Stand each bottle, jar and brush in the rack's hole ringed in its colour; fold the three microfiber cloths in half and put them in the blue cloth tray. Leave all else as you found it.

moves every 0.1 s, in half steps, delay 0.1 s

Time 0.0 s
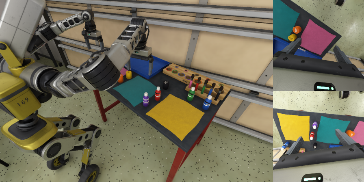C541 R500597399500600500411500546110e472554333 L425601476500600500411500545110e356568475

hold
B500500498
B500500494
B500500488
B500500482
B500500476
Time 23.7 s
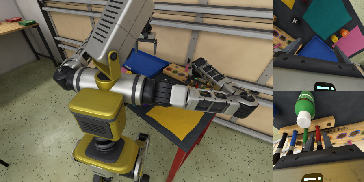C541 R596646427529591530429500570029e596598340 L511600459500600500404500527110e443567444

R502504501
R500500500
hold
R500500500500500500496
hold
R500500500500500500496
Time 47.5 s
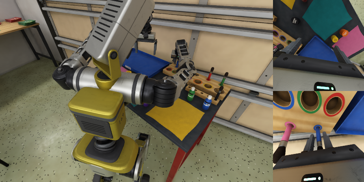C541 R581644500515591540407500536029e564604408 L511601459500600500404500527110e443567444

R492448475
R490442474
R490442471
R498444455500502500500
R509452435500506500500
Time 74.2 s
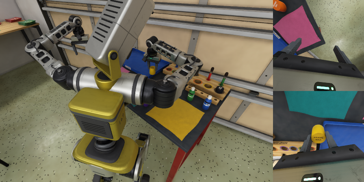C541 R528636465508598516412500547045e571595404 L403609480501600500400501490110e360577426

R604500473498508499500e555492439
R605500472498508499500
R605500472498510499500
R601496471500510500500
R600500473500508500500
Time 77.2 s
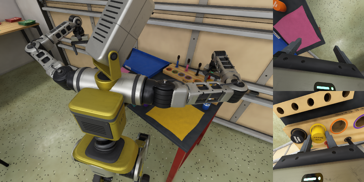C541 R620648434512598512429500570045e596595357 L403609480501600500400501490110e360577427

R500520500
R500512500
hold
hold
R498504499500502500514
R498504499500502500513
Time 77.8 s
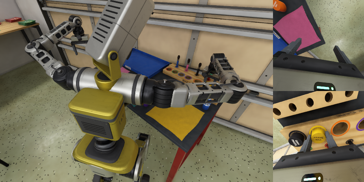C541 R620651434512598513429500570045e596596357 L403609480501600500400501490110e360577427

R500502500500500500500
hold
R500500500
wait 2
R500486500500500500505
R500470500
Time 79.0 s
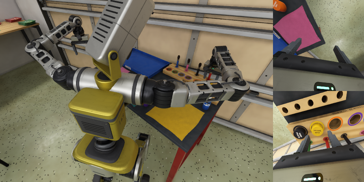C541 R618638434512598513429500570060e596593357 L403609480501600500400501490110e360577427

R410474528500492500500
R402486529499492502500
R399490529499492502500
R398490528500492500500
R398490528500492500500e490496541
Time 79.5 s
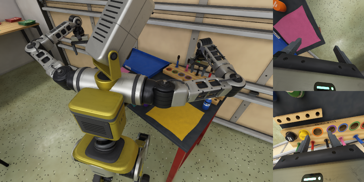C541 R591631442511598513424500565060e595592366 L403609480500600500400501490110e360577427

R399490529500492500500e485494550
R401492533500492500500e482496555
R400496532499492502500
R399498529499492502500
R396500524500490500500
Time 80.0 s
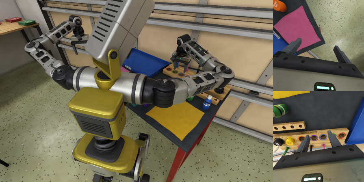C541 R567629449511598514420500560060e591591378 L403609480500600500400501490110e360577426

R395498518500490500500
R397502517502492501500
R398504518502492501500e458496558
R398506515500492500500e452494559
R398504515500492500500e448498558
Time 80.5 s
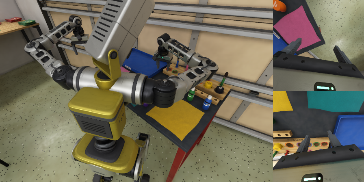C541 R539629455510598515415500553060e581592394 L403609480500600500400500490110e360577426

R396506514499492502500e439500559
R395506515499492502500e437500555
R394504517502490501500
R394504517502490501500
R395502515500492500500
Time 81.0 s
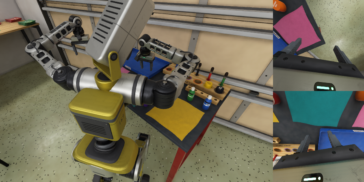C541 R510631459508598515411500546060e564592410 L403609480500600500400501490110e360578427

R396506514500492500500
R398506515502492501500
R398506515502492501500
R401508515500492500500e413492522
R406514514500492500500e415492516
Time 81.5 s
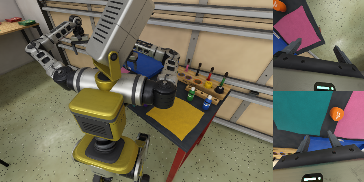C541 R482632463507598516408500540060e541591420 L403609480500600500400500490110e360578427

R422528511502492501500
R442544507
R467552506
R483554505500498500500
R495550503
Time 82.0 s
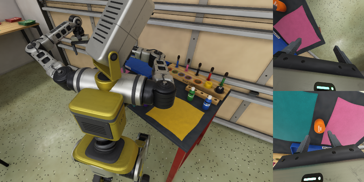C541 R464641465506598516406500535060e524594422 L403609480501600500400501490110e360578427

R500544500
R500538500
R500530500
R500516500
hold
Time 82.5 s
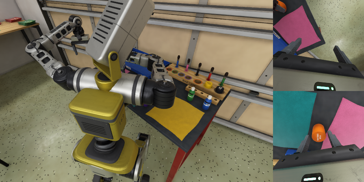C541 R463652465506598516406501534060e523600422 L403609480501600500400501490110e360578427

R500500500
hold
R500500500500500500494
R499500502
R497500500
R497500500500500500494
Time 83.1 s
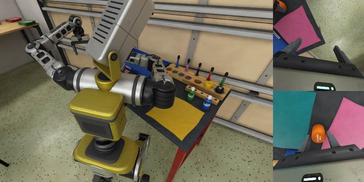C541 R463653466506598516406500534054e523600422 L403609480501600500400501490110e360578427

hold
R500500500500500500494
hold
R500500500500500500494
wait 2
R500486500
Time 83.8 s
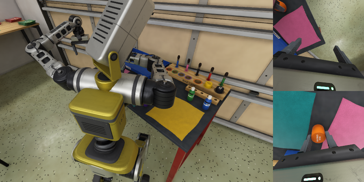C541 R463653466506598516406500534045e522600422 L403609480501600500400501490110e360578427

R500470500
R499450502
R503440500e503464503
R524440496500502500500e524462502
R552448496500504500500
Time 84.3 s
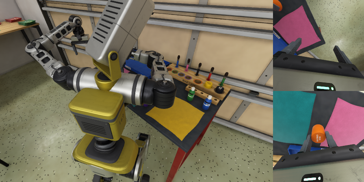C541 R463641465506598516406500534045e523595422 L403609480501600500400501490110e360577427

R580470500499506502500
R598490503500506500500
R607502499500506500500
R606504496500508500500
R606502496498508499500
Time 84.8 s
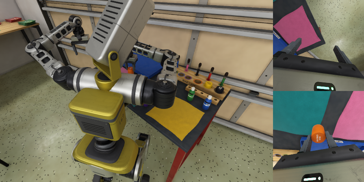C541 R487636465507598517408499539045e542593420 L403609480501600500400501490110e360577427

R609498499498508499500e580498465
R609498499500506500500e580496459
R608498497500506500500
R605500498498508499500
R604496499500508500500
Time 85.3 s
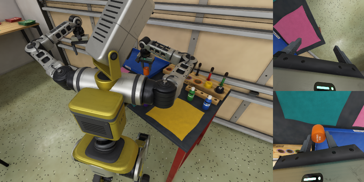C541 R516636465508598516411500545045e564594410 L403609480501600500400501490110e360577426

R605498498500508500500
R606500496500508500500
R605502498500508500500e545494454
R605502498501506498500
R603500493500506497500
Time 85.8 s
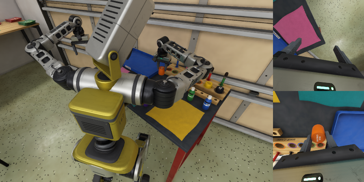C541 R545636464508598515414499552045e578594397 L403609480501600500400501490110e360577427

R601500487498508499500
R599500480500508500500
R597502476500508500500
R594504470500508500500
R592504469500508500500e526494449
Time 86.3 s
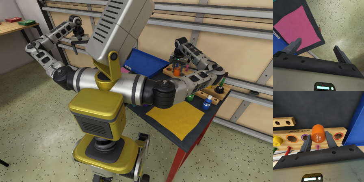C541 R572637459510598514418500557045e587594385 L403609480501600500400501490110e360577427

R592502469500508500500e521492455
R591498471500508500500e517494460
R589502469501508498500
R585506468500508497500
R573510474498506499500
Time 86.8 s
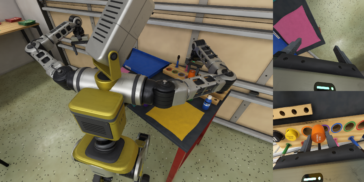C541 R596638451511598514422500563045e593593373 L403609480501600500400501490110e360577426

R556516481500506500500
R533522491
R514522496
R501514498
hold
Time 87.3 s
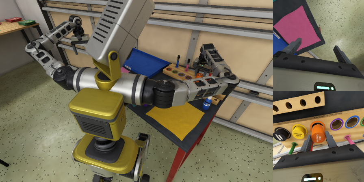C541 R607643448512598514425500566045e594595369 L403609480501600500400501490110e360577427

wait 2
R500500500
R502504501
R500516500
R500524500
R500526500
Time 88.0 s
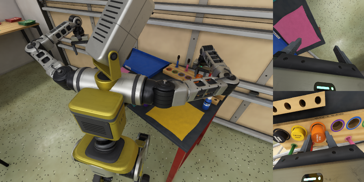C541 R607645447512598513425500566045e594595369 L403609480501600500400501490110e360577427

R500526500
R500526500
R500522500
R501512498
hold
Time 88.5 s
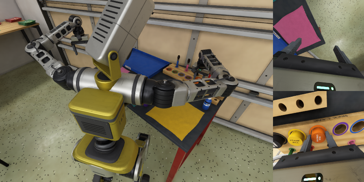C541 R607651448512598514425500566045e594597368 L403609480501600500400501490110e360577427

hold
R501508498499500502514
R500508500500500500513
R500508500500500500500
R500500500
hold
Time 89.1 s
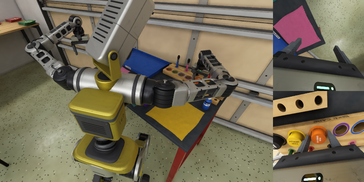C541 R607652447511598513425500566058e594598368 L403609480501600500400501490110e360577427

hold
R500484500
R500468500
R500450500
R498440499e502474501
R490432497499498502500
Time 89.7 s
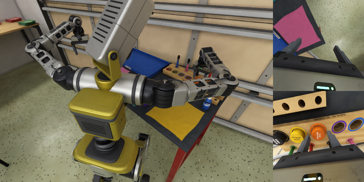C541 R607646447511598514425500566058e594596368 L403609480501600500400501490110e360577427

R477432494497496500500
R449446487496492502500
R421462480495488503500
R406476473493488505500
R400482471493486505500
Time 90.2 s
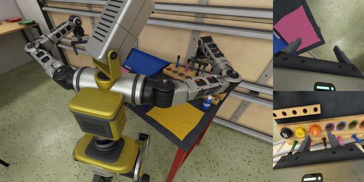C541 R596630445509599512421500561058e594591368 L403609480501600500400501490110e360577426

R397486471492486504500
R397488471491486505500
R397486471492486507500e497492516
R396486470492484507500e494488521
R394488468492484507500
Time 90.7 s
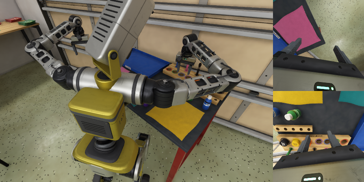C541 R569626437505600506414501551058e594590369 L403609480500600500400501490110e360577426

R394492466491484505500
R398496458492484504500
R404496453492482504500e489482527 Le502500501
R408500446491482505500e489478527
R410502440491480505500e485488531
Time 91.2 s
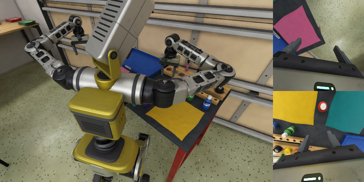C541 R542624426501600500407501536058e591587377 L403609480500600500400501490110e360577426

R415504434491480505500e484494533
R420506430489480504500e481494536
R422508431489480504500
R427516438490480502500
R441528449493484502500
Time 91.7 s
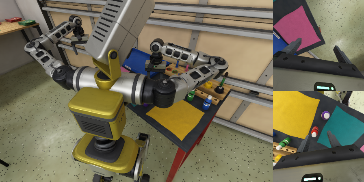C541 R520625408499600491402501519058e586585387 L403609480500600500400500490110e360577426

R455544461493488502500
R472552475495492503500
R484552487
R495544496
R500532500
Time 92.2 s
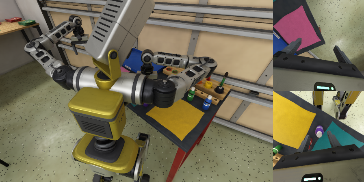C541 R509636399499599486400500509058e581590395 L403609480501600500400501490110e360576426

R502516501
hold
R500500500
hold
R500500500500500500494
R499500502
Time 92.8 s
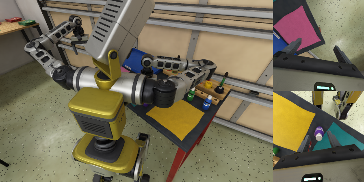C541 R509640399499599486400500509058e581593394 L403609480501600500400501490110e360576426

R497500500500500500494
R497500500
R500500500500500500494
R500500500
R500500500500500500494
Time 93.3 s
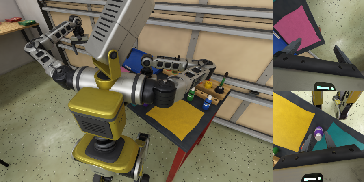C541 R509640399499599486400500509040e581593394 L403609480501600500400501490110e360576426

hold
R500500500500500500494
hold
R500500500500500500494
hold
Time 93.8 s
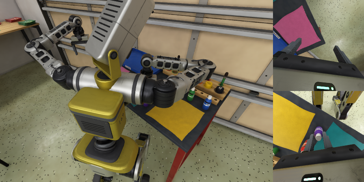C541 R509640399499599486400500509022e581593394 L403609480501600500400501490110e360576426

R500500500500500500494
hold
R500500500500500500494
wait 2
R500486500
R502468501
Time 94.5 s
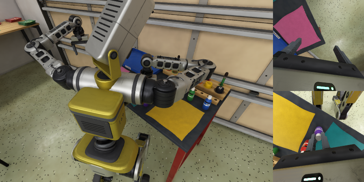C541 R509640399499599486400500509019e581593394 L403609480501600500400501490110e360576426

R501452508
R503444518500502500500
R509452546500506500500
R516468575500510500500
R523480593500512500500 L500500500
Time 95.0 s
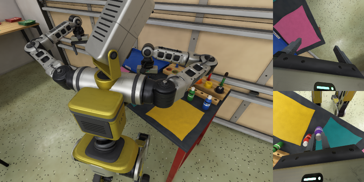C541 R510628406498599486401500512019e580587395 L403609480501600500400501490110e360576426

R530486596501514498500e493480505
R543492589501514498500e502472494
R559492579501514498500e507482488
R574494565503514500500e518494478
R581498553501514498500
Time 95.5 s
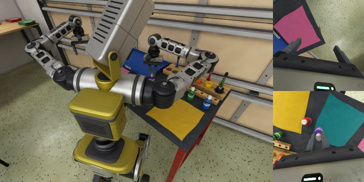C541 R522625430497599486403500524019e580583395 L403609480501600500400501490110e360577426

R584500542500512500500
R586502536500512500500
R589500533501512498500
R589500531501512498500
R587502532501510498500
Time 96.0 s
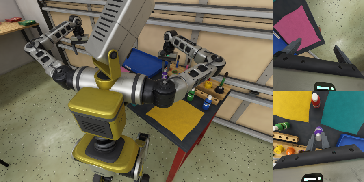C541 R547624441495599487407500536019e586584387 L403609480501600500400501490110e360576426

R588504535501510498500
R588504535500512500500
R588502535500512500500
R589502536501512498500
R588500535501510498500
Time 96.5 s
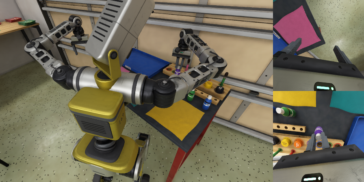C541 R569625450493599488411499545019e586584387 L403609480501600500400501490110e360576426

R585500535501510498500
R579504536501510498500
R569510530500510497500
R554514523500508497500
R531518515501504498500
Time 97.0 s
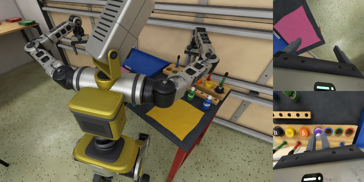C541 R591627459492599488416500554019e579584396 L403609480501600500400501490110e360576426

R511520509
R500514503
hold
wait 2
R500500500
R498504499
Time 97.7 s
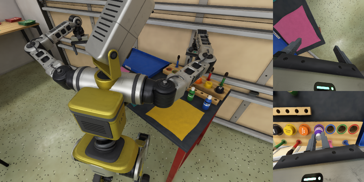C541 R593630460493599489416500554019e579585397 L403609480501600500400501490110e360576426

R498514499
R497524500
R497528500
R500526500e501504498 Le502500501
R500522500
